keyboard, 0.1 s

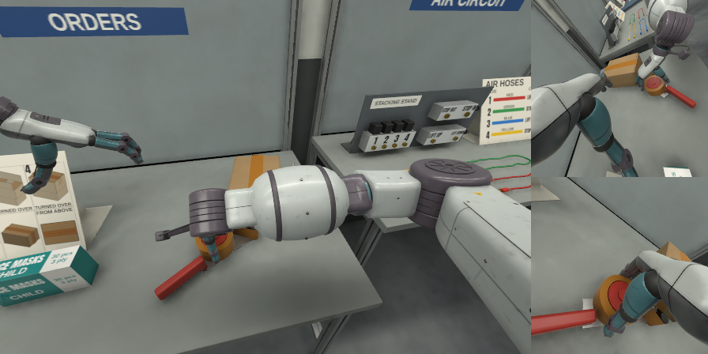R -155 519 375, 0 100 0, -26 0 97, 106, tips 20 -9 153, 29 121 156, 6 115 156. L -407 301 383, 0 100 0, -82 0 -58, 119, tips 21 44 130, 30 -160 131, 6 -161 131. Base. Head 0 38. Camera 566, 0 62 79, 100 0 0

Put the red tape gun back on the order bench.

R> f1 s1 x15 thumb 1 -1 0 index 1 2 0
